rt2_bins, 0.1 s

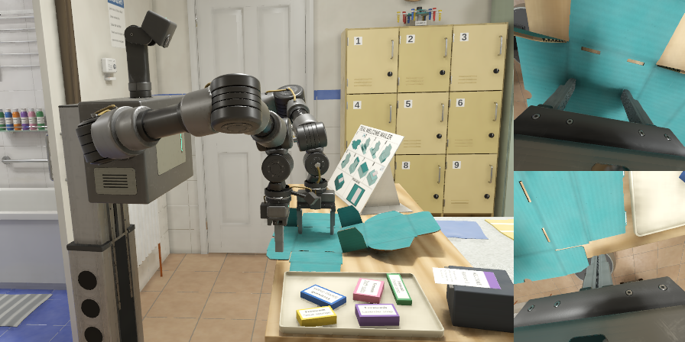R 467 -154 50, 0 0 -100, 7 -100 0, 1. L 541 89 15, 0 0 -100, 100 4 0, 84. Base. Camera 644 -1244 472, -20 96 -20, 98 20 -3

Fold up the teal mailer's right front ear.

0 127 129 126 128 128 127 255 128 128 128 128 128 128 61 128 128 128
